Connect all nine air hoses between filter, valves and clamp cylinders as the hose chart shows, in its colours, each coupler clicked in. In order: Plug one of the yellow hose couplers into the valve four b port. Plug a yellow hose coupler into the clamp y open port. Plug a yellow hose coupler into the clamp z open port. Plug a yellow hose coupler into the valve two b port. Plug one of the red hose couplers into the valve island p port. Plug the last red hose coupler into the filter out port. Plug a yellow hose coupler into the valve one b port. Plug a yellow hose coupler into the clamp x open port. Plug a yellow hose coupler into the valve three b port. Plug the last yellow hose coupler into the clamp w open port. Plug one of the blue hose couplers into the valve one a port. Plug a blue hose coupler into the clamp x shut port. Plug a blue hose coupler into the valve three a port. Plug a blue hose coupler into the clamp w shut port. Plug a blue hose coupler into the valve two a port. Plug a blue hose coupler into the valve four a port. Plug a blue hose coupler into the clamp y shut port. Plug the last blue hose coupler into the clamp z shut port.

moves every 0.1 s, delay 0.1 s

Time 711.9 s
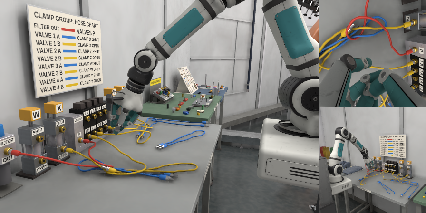C512 R463562449460591511498487599023t500484647i480507593m516521647r491513647l512504624e570446429

hold
hold
R498502499499502500500
R494506497498504501500
R490513495497508502500
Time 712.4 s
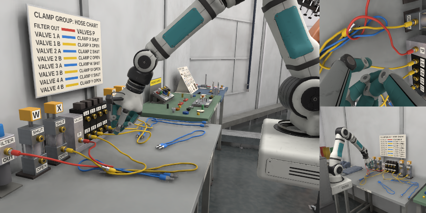C512 R462563448461591511500488599023t500484647i480507593m516521647r491513647l512504624e568447429

R486517494496511502500
R484519493495512502500
R485519494495511502500
R488516495497509502500
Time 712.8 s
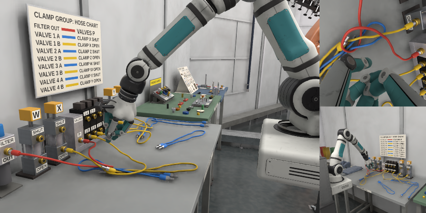C512 R455571445460591511516495599023t500484647i480507593m516521647r491513647l512504624e559452429

R491514496498506502500
R495512497
R497510499
R498506500500500500500
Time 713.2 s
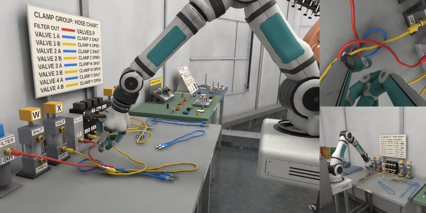C512 R451578444460591512524497597023t500484647i480507593m516521647r491513647l512504624e554455429

R499504500
hold
hold
R502499500
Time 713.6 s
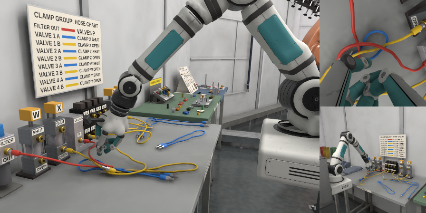C512 R450579444460591512524497597023t500484647i480507593m516521647r491513647l512504624e552456429

hold
hold
R500501501499500501500
R500504502498500501500
R500507503496500502500
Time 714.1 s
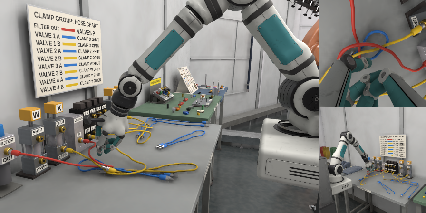C512 R450580444459591512524498597023t500484647i480507593m516521647r491513647l512504624e552456429

R499509503496500502500
R499509503497500502500
R499507502
R502506501
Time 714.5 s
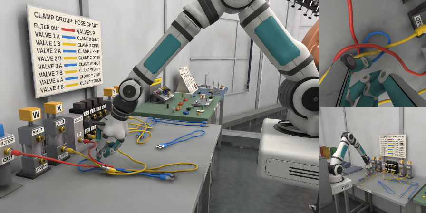C512 R449584445457590507524504597023t500484647i480507593m516521647r491513647l512504624e550458431

R502506501
R501506501
R501505501
R501504500
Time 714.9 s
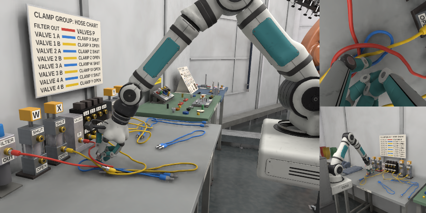C512 R449587445457590507523504597023t500484647i480507593m516521647r491513647l512504624e548459431

R501503500
R501501500
hold
hold
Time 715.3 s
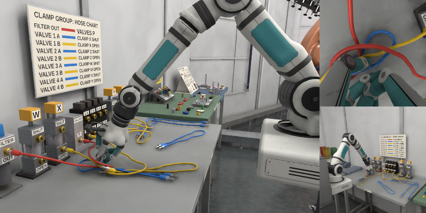C512 R449589445457590507523504597023t500484647i480507593m516521647r491513647l512504624e547460431

hold
hold
hold
hold
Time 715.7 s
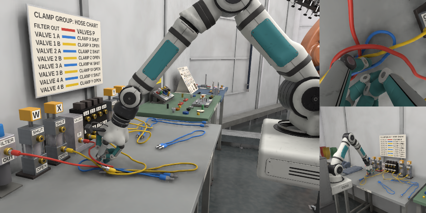C512 R449589445457590507523504597023t500484647i480507593m516521647r491513647l512504624e548460431

hold
hold
hold
hold
hold
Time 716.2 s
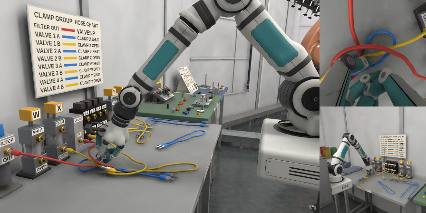C512 R449589445457590507523504597023t500484647i480507593m516521647r491513647l512504624e548460431

hold
hold
hold
hold
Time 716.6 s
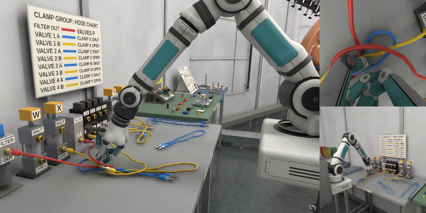C512 R449589445457590507523504597023t500484647i480507593m516521647r491513647l512504624e548460431

hold
hold
hold
hold
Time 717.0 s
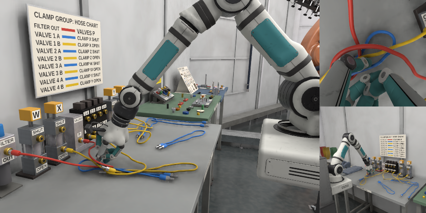C512 R449589445457590507523504597023t500484647i480507593m516521647r491513647l512504624e548460431

Rt500510499r505492499
hold
Rr506492497
Rr504495497
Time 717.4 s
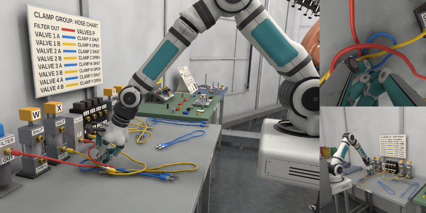C512 R449589445457590507523504597015t500491647i480507593m516521647r494509647l512504624e548460431

hold
Rr503495497
hold
Rt500505497
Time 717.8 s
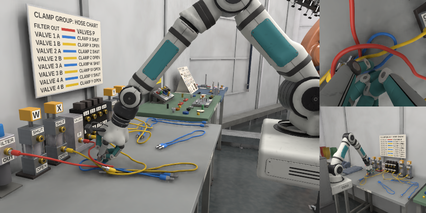C512 R449589445457590507523504597014t500490648i480507593m516521647r494508647l512504624e548460431

hold
hold
hold
R502497503
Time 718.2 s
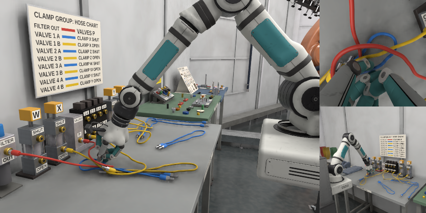C512 R449589445457590507523504597014t500490647i480507593m516521647r495508646l512504624e548460431

R502495506502500499500
R503493509504500498500
R504491511504500498500
R505488512504500498500
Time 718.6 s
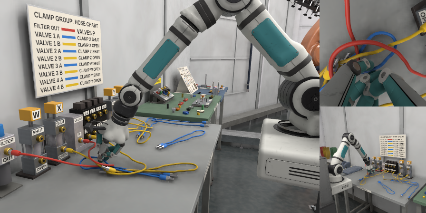C512 R450587447459590510523500597014t500490647i480507593m516521647r495508646l512504624e549459432

R505487512504500499500
R505487511504499499500
R506487510504499499500
R506486510504499499500
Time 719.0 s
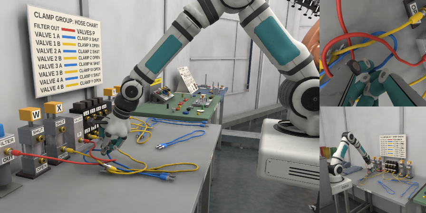C512 R452582452460591515522494597014t500490647i480507593m516521647r495508646l512504624e552456432

R506486510504499499500
R506486510503499500500
R506486510503499500500
R506486510503499500500
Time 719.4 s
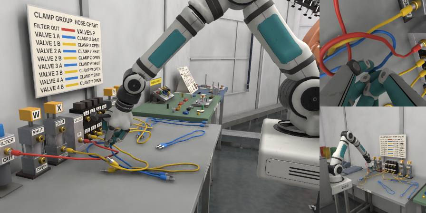C512 R454576457461590519521488597014t500490647i480507593m516521647r495508646l512504624e556454432

R506485509502498500500
R506485509501498501500
R506486509500498501500
R506486508500498501500
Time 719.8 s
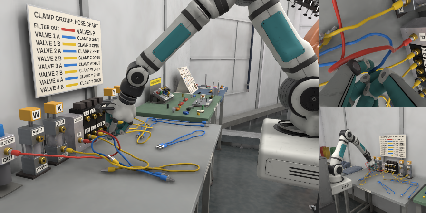C512 R456570460459589520518486597014t500490647i480507593m516521647r495508646l512504624e561451433

R505486508501498501500
R504488506
R504492504500499501500
R503495502
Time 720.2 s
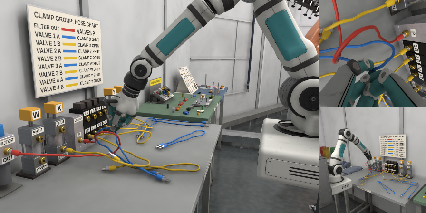C512 R457565463458588520516486598014t500490648i480507593m516521647r495508646l512504624e564449433

hold
R501499501
hold
hold
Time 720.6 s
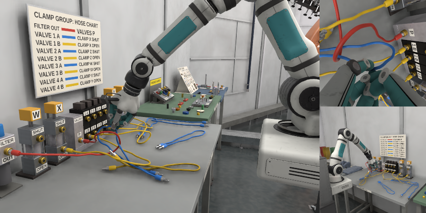C512 R457565463457588520516486598014t500490648i480507593m516521647r495508646l512504624e565449433

hold
hold
hold
R501495499
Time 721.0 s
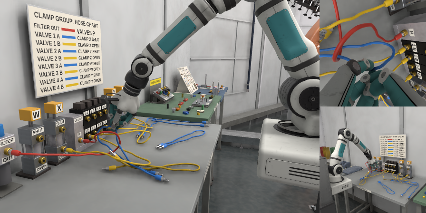C512 R457565464457588520516486598014t500490648i480507593m516521647r495508646l512504624e565449433

R501491497501499501500
R500487494501498502500
R500484492501498503500
R500482491501498503500
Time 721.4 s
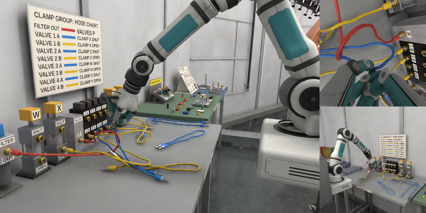C512 R457561461455587520514485598014t500490648i480507593m516521647r495508646l512504624e568447432

R500482491501497503500
R500481491501497503500
R501481492501498503500
R502480494501498503500
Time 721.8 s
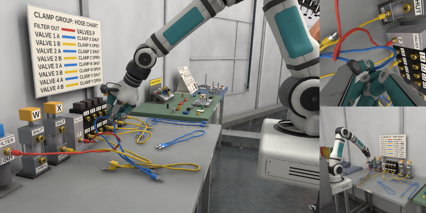C512 R456553457450585520511484598014t500490648i480507593m516521647r495508646l512504624e573445430

R502480495501498503500
R502480495501498503500
R503480495501498503500
R503480495501498503500
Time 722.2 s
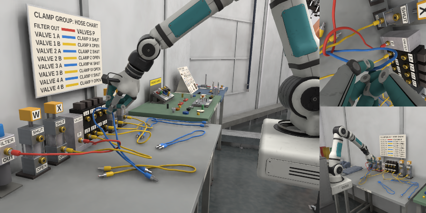C512 R456546455447582520510483598014t500490647i480507593m516521647r495508646l512504624e577443428

R503479495501498503500
R503480495501498503500
R502480495501498503500
R502480495501498503500
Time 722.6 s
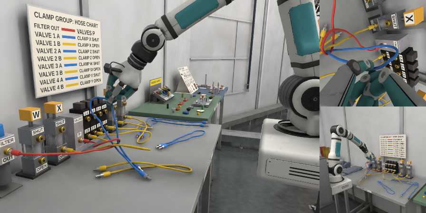C512 R457536452442579519507481598014t500490647i480507593m516521647r495508646l512504624e585441427

R502480495
R502484497500499502500
R502490498500499502500
R502495500
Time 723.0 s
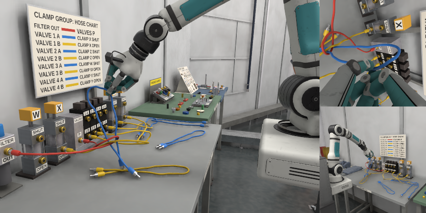C512 R457529450439577519506480598014t500490647i480507593m516521647r495508646l512504624e589441426

hold
hold
hold
R502496500
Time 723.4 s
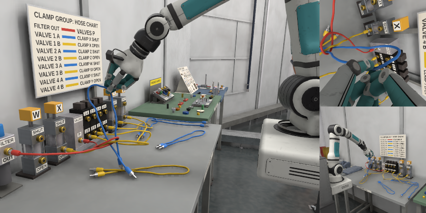C512 R457528450439577519506480598014t500490647i480507593m516521647r495508646l512504624e589441426

R502492499501500501500
R502486499501500502500
R502483499500500502500
R502482498500500503500
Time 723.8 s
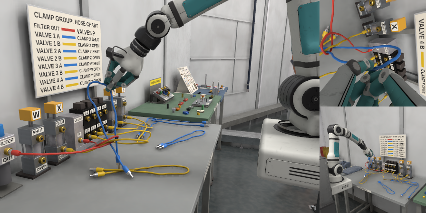C512 R457524449437575520506480598014t500490647i480507593m516521647r495508646l512504624e592440426

R502481498501500503500
R503481498501500502500
R503481499501500502500
R503480499501500503500
